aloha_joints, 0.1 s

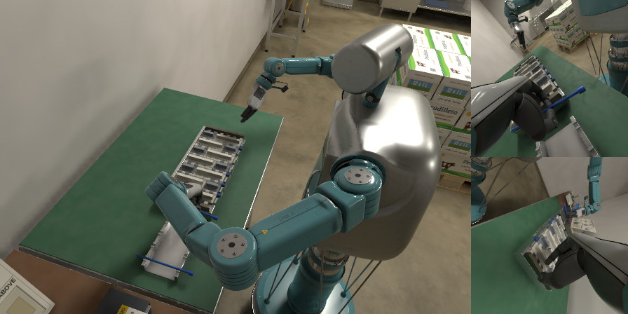R joints 37 72 -35 119 94 -55 -66, 442 -268 124, 42 0 -91, 0 100 0, 11, tips 16 29 124, 15 65 126, 6 44 74. L joints 82 51 -88 89 117 -65 -60, 457 200 78, -13 0 -99, 1 100 0, 0, tips 17 -36 106, 20 -51 107, 6 -44 63. Torso joints 314. Base. Camera 210 811 911, 17 -72 -67, -95 -30 8
[1.439, 0.884, -1.544, 1.562, 2.040, -1.135, -1.042, 0.00, 0.017, -0.036, 0.106, 0.020, -0.051, 0.107, 0.006, -0.044, 0.063, 0.650, 1.264, -0.610, 2.079, 1.649, -0.952, -1.153, 0.11, 0.016, 0.029, 0.124, 0.015, 0.065, 0.126, 0.006, 0.044, 0.074, 0.314, 0.000, 0.000, 0.000]

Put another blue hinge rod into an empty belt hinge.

[1.490, 0.882, -1.584, 1.718, 1.994, -1.051, -0.868, 0.00, 0.019, -0.040, 0.104, 0.020, -0.048, 0.105, 0.006, -0.044, 0.064, 0.649, 1.263, -0.612, 2.077, 1.647, -0.951, -1.155, 0.11, 0.015, 0.028, 0.124, 0.015, 0.065, 0.125, 0.006, 0.044, 0.073, 0.315, 0.000, 0.000, 0.000]
